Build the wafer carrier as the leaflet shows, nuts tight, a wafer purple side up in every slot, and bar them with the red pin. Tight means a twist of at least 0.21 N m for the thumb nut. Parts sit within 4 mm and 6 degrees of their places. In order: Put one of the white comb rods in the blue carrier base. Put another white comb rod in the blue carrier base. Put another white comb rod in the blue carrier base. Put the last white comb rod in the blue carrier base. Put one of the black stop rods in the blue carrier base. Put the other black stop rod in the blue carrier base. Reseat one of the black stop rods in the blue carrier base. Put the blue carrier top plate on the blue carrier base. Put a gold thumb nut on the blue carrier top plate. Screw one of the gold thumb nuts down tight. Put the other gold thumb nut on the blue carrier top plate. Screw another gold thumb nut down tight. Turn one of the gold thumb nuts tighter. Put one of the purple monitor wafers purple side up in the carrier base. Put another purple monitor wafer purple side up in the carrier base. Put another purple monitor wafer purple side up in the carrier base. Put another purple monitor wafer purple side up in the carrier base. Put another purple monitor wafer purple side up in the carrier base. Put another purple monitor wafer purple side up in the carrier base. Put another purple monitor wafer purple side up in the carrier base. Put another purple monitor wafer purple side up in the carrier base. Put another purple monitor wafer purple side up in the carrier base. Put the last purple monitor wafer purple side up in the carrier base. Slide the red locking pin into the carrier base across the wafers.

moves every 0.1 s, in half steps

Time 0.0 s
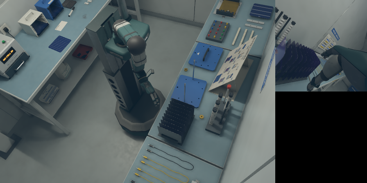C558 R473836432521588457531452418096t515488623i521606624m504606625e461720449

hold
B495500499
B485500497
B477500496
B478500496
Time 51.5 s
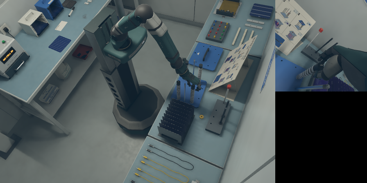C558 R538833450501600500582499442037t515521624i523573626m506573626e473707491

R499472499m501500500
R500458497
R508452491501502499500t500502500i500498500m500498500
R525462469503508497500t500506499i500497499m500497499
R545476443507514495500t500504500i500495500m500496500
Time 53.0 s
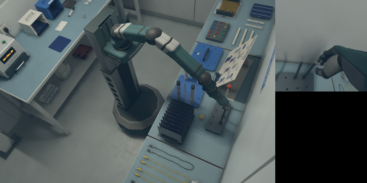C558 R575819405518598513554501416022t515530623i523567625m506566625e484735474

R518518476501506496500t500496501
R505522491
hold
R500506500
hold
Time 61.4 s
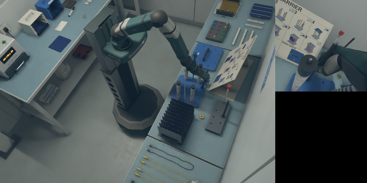C558 R561852475516597518576499435004t516537624i524558625m506554625e492724497

R497510503
R497514503
R497516503
R497516503
R499516501t499508498i499492498m500501501
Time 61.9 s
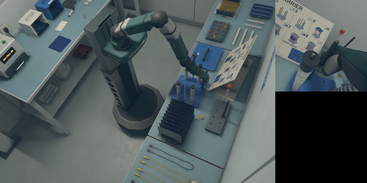C558 R560854476517597518576499435001t515539623i524559625m506550623e492725497

R499514501
hold
Rt502506498i498491497
hold
hold
R500508500
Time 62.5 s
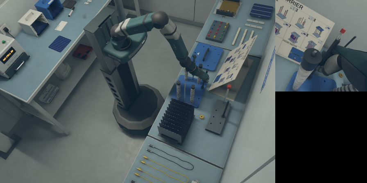C558 R560855476517597518576499435000t514540623i525559626m506551624e493726497

R500510500500498503500
R499512501
hold
hold
R500500500500500500500t503505498m501502501
hold
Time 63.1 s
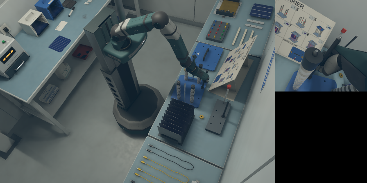C558 R560856476516597518577500436000t514540623i525559626m506551624e493726497

hold
hold
hold
Rt502503499i498496498m500501501
Rt500501500i500499500m500501500
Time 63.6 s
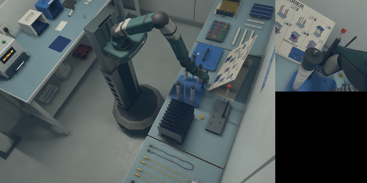C558 R560856476516597518577500436000t515540623i525559626m506550624e493726497

Rt500498500i500502500m500502500
Rt500496500i500503500m500505500
Rt500490500i500508499m500514501
Rt500490501i500509499m500517502
Rt500492501i498507499m500516502
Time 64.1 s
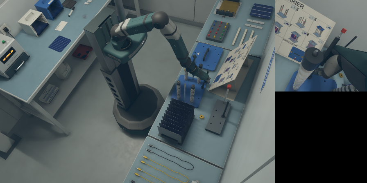C558 R560856476516597518577500436022t515530624i525568625m506566625e493726497

Ri499501500m500505501
R497498497i499498500
R491492489500502500500t500499500m500497500
R488472487500504500500
R492442491
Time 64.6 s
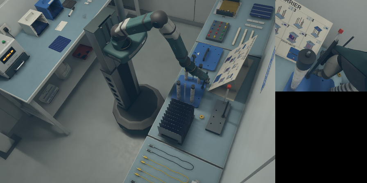C558 R558852474516597518575500434025t515527624i524568625m506567625e491724496

R496416496
R499400499
R500400500
R500414500
R504436493499498501500t500498500m500501500
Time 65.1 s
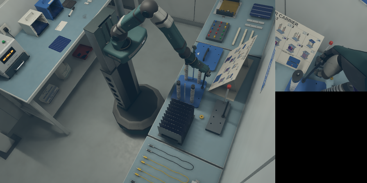C558 R558829474516597518575499434025t515527624i524568625m506567625e480708501

R516458476495494503500
R527474454488488505500
R540484431481482510500
R549486415477478511500
R551488409475476510500
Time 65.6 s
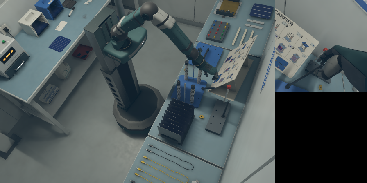C558 R567823458507600505584497446027t514525624i524568625m506568625e480709497

R550488408475476510500
R550488408474474512500
R550490408474474512500
R548490409475474510500
R547490411475476510500
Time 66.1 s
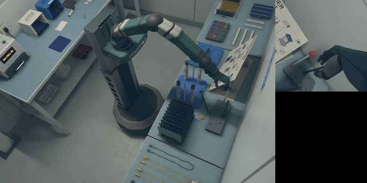C558 R579820434497599483595497467027t514525624i524568625m506568625e486722488

R546492415475474510500
R539498425478478510500
R529506446485484508500
R518512468492490503500
R508518485494496500500
